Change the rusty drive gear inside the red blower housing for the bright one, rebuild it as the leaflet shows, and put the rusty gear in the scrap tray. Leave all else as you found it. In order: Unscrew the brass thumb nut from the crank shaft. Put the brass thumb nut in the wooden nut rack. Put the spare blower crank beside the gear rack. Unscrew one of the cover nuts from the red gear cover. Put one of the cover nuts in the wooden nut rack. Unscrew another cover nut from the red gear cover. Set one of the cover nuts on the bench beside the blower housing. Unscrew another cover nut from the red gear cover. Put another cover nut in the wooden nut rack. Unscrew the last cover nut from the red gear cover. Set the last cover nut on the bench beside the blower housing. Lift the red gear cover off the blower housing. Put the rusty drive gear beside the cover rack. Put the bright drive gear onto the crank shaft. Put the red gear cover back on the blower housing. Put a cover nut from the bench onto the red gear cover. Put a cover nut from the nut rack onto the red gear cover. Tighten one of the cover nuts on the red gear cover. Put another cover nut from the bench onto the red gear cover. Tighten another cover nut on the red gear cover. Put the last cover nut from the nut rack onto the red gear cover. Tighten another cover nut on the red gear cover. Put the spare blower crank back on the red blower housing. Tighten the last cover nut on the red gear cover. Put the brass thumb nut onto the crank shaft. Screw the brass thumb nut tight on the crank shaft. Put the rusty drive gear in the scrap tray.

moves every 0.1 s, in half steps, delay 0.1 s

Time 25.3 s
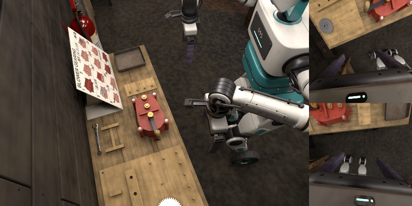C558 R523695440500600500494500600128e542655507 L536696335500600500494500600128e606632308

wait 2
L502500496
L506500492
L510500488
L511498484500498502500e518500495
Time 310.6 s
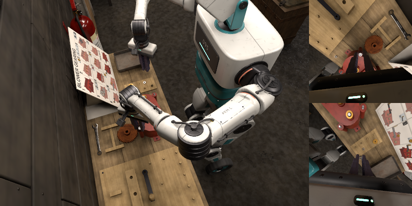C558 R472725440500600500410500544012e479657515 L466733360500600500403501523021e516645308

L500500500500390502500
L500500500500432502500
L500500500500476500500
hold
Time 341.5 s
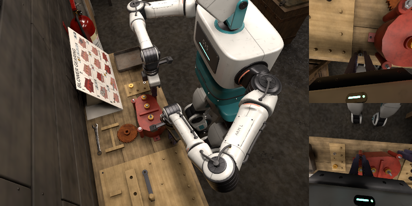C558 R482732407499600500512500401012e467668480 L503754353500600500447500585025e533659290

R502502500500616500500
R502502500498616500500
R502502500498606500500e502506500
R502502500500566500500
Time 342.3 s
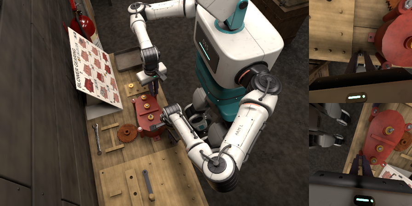C558 R482733407500600500413500451012e467671480 L503754353500600500447500585025e533659290

R502502500500498500509
hold
hold
R500500500500500500500
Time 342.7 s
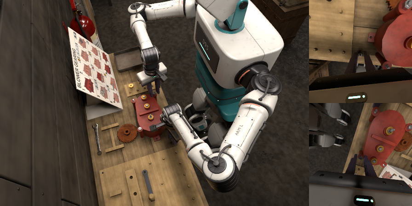C558 R483733407500600500413500451026e467671480 L503754353500600500447500585014e533659290

hold
hold
hold
R498500500500474500500 L500488500
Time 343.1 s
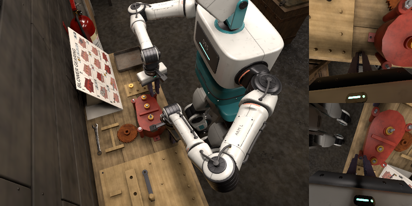C558 R483733407500600500413500451021e467671480 L503754353500600500447500585012e533659290

R498500500500426500500 L500466500500498500500
R500500500500394500500 L500440498500482500500e514464490
R500500500500384500500 L503420496500456500500
R500498500500384500500 L506416481500434500500
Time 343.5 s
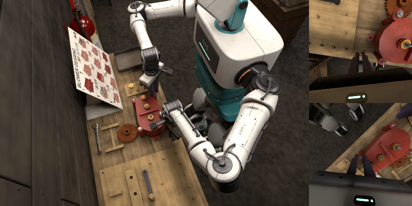C558 R482733407500600500454500411021e467670480 L503744353499600500439500579012e535655289

R500498500500384500500 L511428453500420498500
R500500500500382500500 L514442437500420498500
R500500500500382500500 L514458437500432498500e573486471
R500500500500384500500 L512470447500446500500
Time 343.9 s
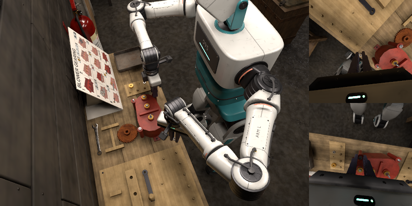C558 R482733407500600500540500409021e467668480 L505729343499600501406499533012e547649283

R500500500500384500500 L508480459498460500500
R500500500500384500500 L505488474498476498500
R500500500500384500500 L502494490
R500502500500382500500e499484496 L500498498500498500500
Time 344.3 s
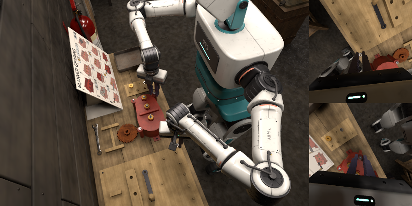C558 R482733407500600500596500473021e466666480 L507725335500600500400500508012e557648280

R500500500500382500500
R500498500500384500500
R500500500500384498500
R500500500500384498500
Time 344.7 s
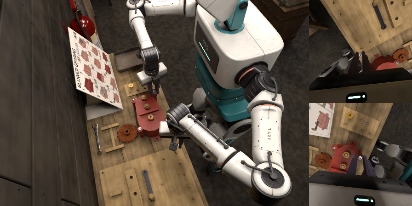C558 R482733407500600500582500558021e466663480 L507725335500600500400500508012e558648280

R500500498500384500500
R500500500500382500500
R500500500500382500500
R498500500500384500500
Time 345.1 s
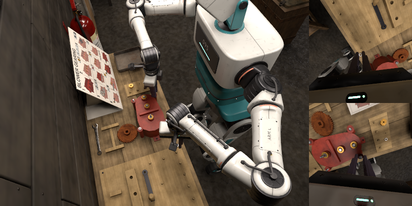C558 R483733407500600500507500600021e466663480 L507725335500600501400500508012e558648280

R500500500500384500500
R500500500502384500500
R500500500502382500500e498488498
R500500500500382500500
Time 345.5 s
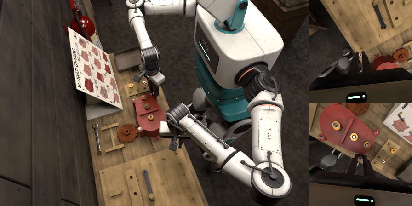C558 R482733407500600501427500569021e466662480 L507725335500600500400500508012e558648280

R500500500500384500500
R500500502500410500500
R500500500500456500500
hold
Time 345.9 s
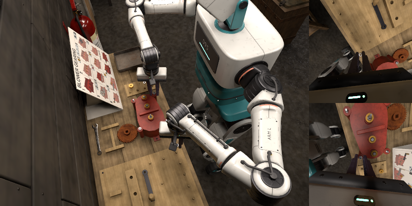C558 R482733407500600500400500502021e466660480 L507725335500600501400500508012e558648280

hold
hold
R500500500500500500479
hold
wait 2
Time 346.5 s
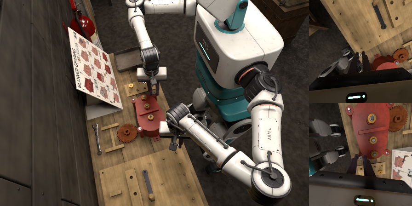C558 R482733407500600500400500501018e466660479 L507725335500600501400500508012e558648280

hold
hold
R502500500500528500500
R502500500500574500500
R500500500500606500500
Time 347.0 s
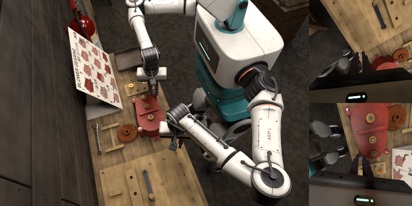C558 R482733407499600500400499509014e466660479 L507725335500600501400500508012e558648280

R500500500498616500500
R500500500498616500500e502502502
R500500500500616500500
R500500500500618500500
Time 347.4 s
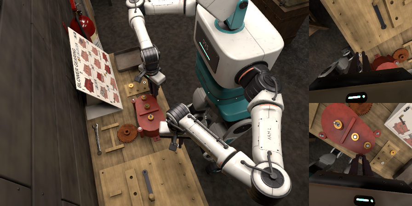C558 R482733407500600500440500580014e466662480 L507725335500600501400500508012e558648280

R500500500500618500500
R500500500500618500500e498502502
R500500500500616500500 Le502504500
R500500500500616500500
